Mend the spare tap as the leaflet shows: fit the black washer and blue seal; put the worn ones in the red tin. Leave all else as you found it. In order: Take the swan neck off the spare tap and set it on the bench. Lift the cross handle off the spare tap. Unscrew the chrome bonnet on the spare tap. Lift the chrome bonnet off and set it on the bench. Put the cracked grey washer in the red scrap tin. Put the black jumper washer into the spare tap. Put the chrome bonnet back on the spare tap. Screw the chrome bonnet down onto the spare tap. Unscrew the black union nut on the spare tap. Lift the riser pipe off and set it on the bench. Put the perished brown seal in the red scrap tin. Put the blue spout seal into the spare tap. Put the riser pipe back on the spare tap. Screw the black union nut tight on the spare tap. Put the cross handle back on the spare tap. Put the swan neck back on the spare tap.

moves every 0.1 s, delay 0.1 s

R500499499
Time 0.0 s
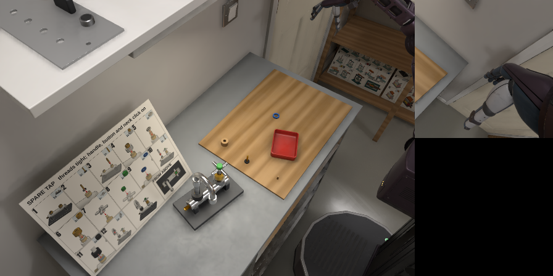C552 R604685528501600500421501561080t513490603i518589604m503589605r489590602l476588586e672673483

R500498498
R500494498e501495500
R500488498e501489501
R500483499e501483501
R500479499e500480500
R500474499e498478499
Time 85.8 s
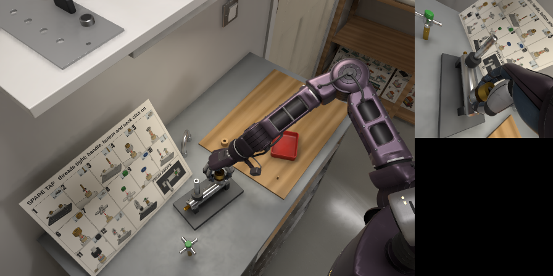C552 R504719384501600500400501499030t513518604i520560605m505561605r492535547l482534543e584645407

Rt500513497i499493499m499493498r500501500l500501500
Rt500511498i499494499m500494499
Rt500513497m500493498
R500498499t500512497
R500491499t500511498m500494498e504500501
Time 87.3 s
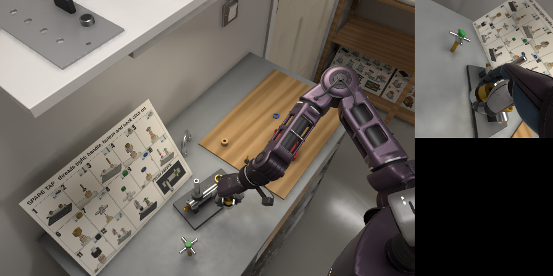C552 R511723363501600502400501499030t512518604i520560605m505561605r491536547l482535543e578652407

R509525478
R506516486
R503506494
hold
R500499498
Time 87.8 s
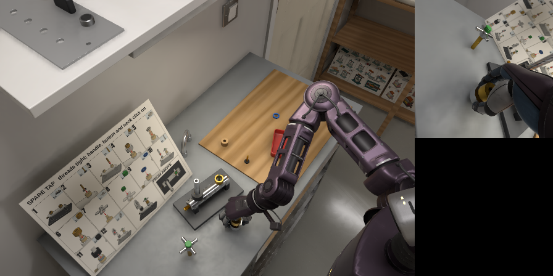C552 R516734353501600502400501499030t512518604i520560605m505561605r491536547l482535543e572663406

hold
R499503498
R498507498
R498509498
R498508498
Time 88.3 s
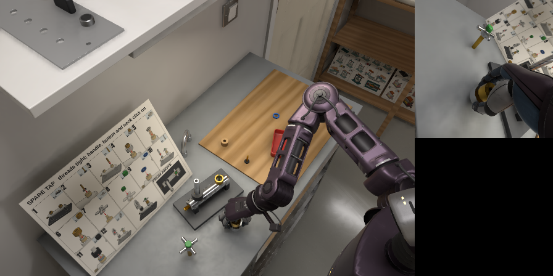C552 R516735353501600502400501499030t512518604i520560605m505561605r491536547l482535543e571664406

R499505498
hold
hold
Rt501515497i499493499m500493498
R500501498t500507499i500497500m500497500
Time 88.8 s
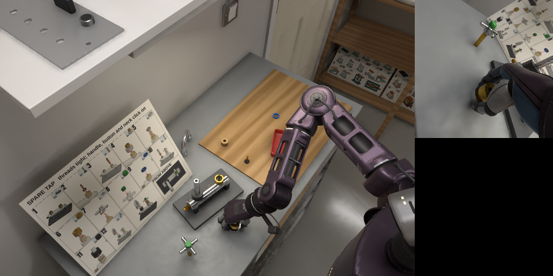C552 R515738353501600502400501499030t512518604i520560605m505561605r491536547l482535543e570666406

Rt500499500i500501500m500501500
Rt500497500i500503500m500503500
Rt500496500i500504500m500504500
R500499499t500492500i500508500m500508500r500500501l500500501
R500488499t501494500m500506500r500498505l501498504
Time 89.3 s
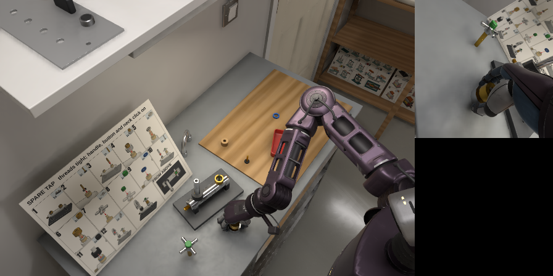C552 R515738353501600502400501499037t512514604i520563605m505565605r491536547l482535543e570667406

R500477498r500499503l500499503e501477499
R500472498r500498503l501498504
R500472500r500498503l500499503
R497471507500506500500
R494469516500512500500r500500502
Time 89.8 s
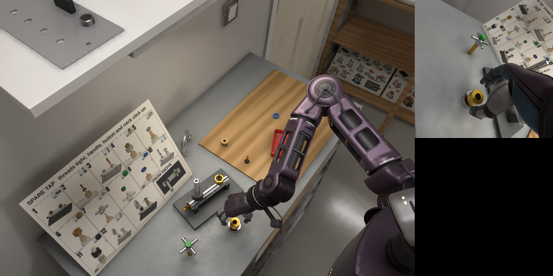C552 R515726353501600502400501500048t513509604i520569605m505570605r492533553l482533548e572657405

R492467521500516500500l501500501
R492465523500518500500r500501501
R492467527500518500500r500500501
R491471532500518500500r500500501
R488480537500518500500e511489500
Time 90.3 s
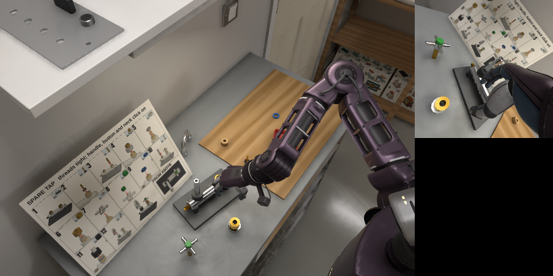C552 R511709366501600501405501530048t513509604i520569605m505570605r492533555l482533550e578645405

R485491538500518500500e504496500
R485502534500516500500e498502500
R488509527500514500500
R493508515
R498502504501502501500
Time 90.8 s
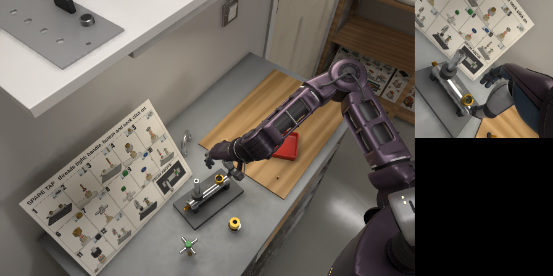C552 R505708384502600499417502556048t513509604i520569605m505570605r492533555l482533550e580644405

hold
hold
R500500498
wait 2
R500500497
hold
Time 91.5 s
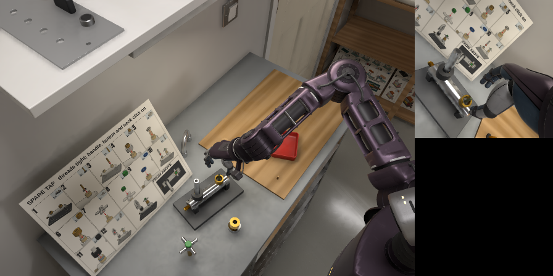C552 R504708385501600500417500556048t513509604i520569605m505570605r492533555l482533550e580644406

R499500498
hold
R500500499
Ri500501500m500499500
Rt499496501i498506501m500490496
Rt500489501i496513501m499475483
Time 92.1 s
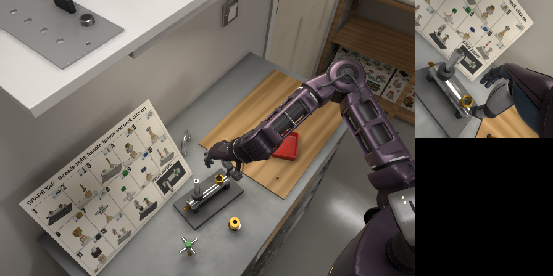C552 R504708384501600500417500556048t513509604i520569605m505569605r492533555l482533550e579645405

Rt500484499i495516499m500471468
Rt501486498i495512497m501479467
Rt500491498
Rm500498491
Rm500499495
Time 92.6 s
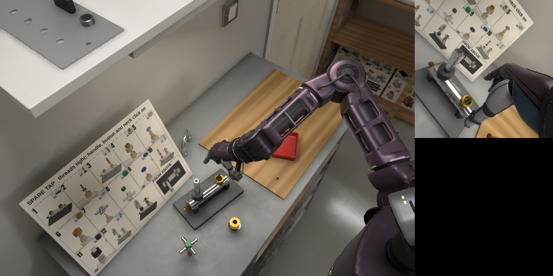C552 R504708384501600500417500556058t513491604i514586605m505536568r492533555l482533550e579645405

Rm500500496
R500501499t500508501i499493498
R500503499t500511497i499488491
R500505499500501500500t500512494i500488489
R500506499t500512487i501491488
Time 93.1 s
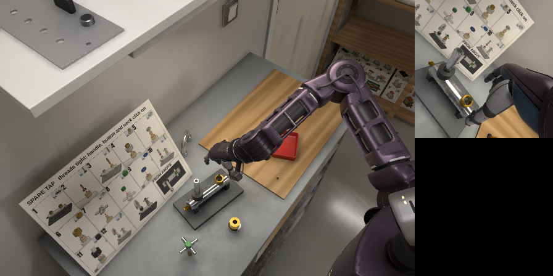C552 R504709384501600500417501556043t513499603i512574600m505536563r492533555l482533550e579645406

R500507499t500511489i501491494
R501507499t500511493i501490497
R501509499t501510497i501489499
R501512499t501512499i500495500
R500515499i500495500
